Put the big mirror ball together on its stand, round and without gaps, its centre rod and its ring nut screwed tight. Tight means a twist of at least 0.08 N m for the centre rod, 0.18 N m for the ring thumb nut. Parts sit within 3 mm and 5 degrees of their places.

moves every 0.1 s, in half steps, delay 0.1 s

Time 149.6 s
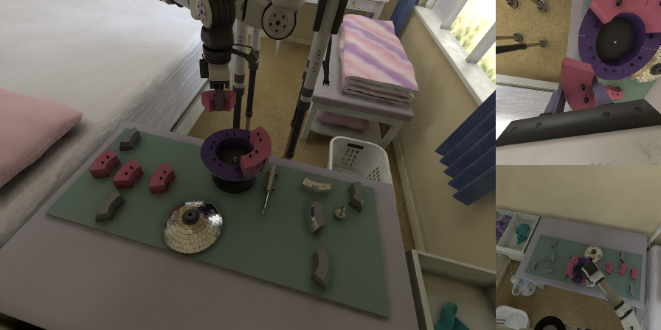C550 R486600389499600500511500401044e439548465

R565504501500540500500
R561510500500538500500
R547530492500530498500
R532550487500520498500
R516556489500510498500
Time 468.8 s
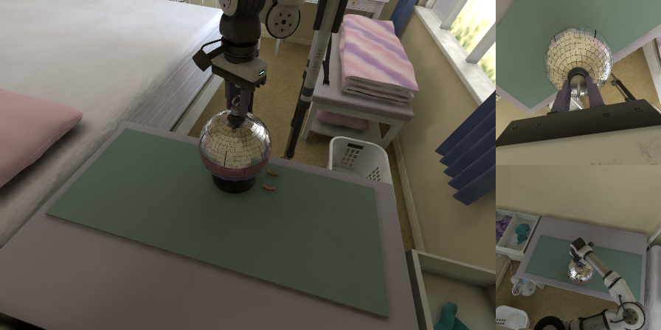C550 R498586364500600500421500561029e450519440

hold
R500500500500500500516
hold
hold
hold
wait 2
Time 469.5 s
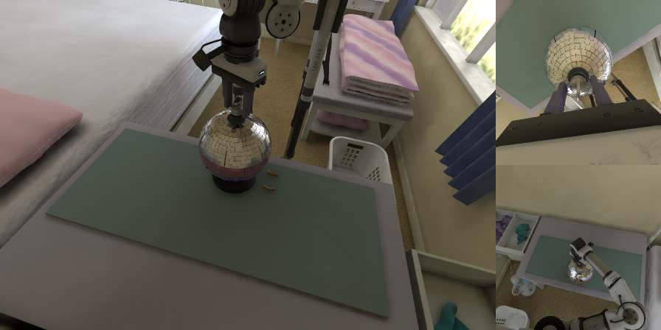C550 R498586364500600500421500561045e450519440

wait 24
Re491516497
Re478548489
Re471574483
Re472584478
Re476586476
Re481586473
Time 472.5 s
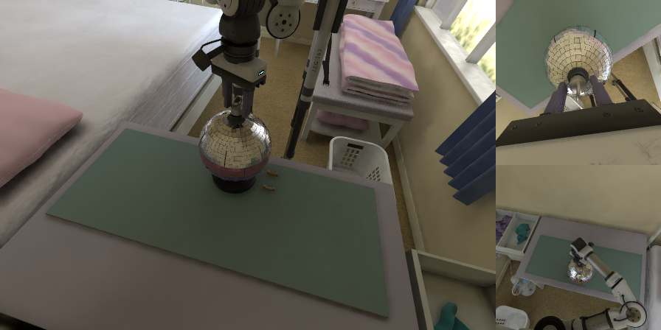C550 R498586364500600500421500561045e445531437

Re487586470
Re493586469
Re497588468
Re503586467
hold
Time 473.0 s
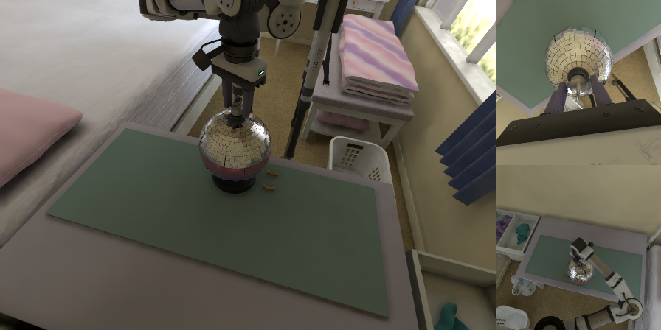C550 R498586364500600500421500561045e442553430

hold
hold
hold
hold
R500500500500494500500
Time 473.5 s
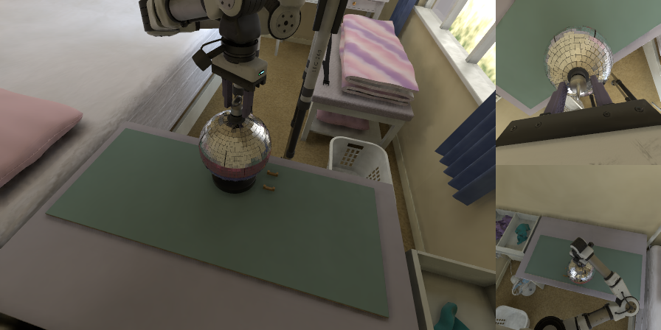C550 R498586364500600500421500561045e443559428

R500500500500472500500
R500500500500448500500
R500500500500436500500
R500500498500434500500
R500500500500434500500
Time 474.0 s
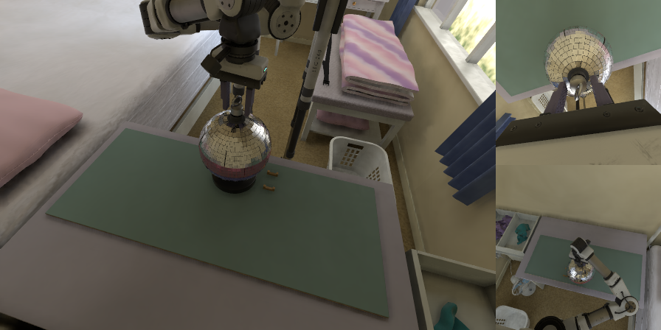C550 R498586364500600500405500530045e443561427

R500500500500434500500
R500500500500432500500
R500500500500432500500
R500500500500434500500
R500500500500434500500
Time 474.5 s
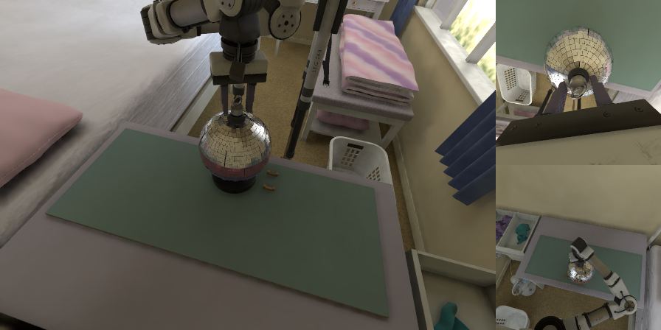C550 R498586364500600500404500472045e443564426

R500500500500434500500
R500500498500434500500
R500500498500434502500
R500500500500434502500
R500500502500434500500
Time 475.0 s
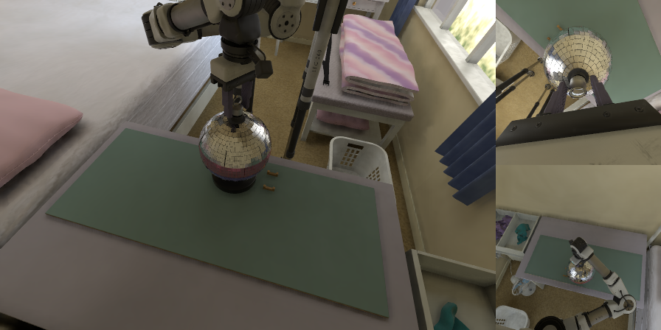C550 R498586363499600500435499424045e444566424

R500500500500434500500
R500500500500434500500
R500500500500434500500
R500500500502434500500
R500500500502434500500
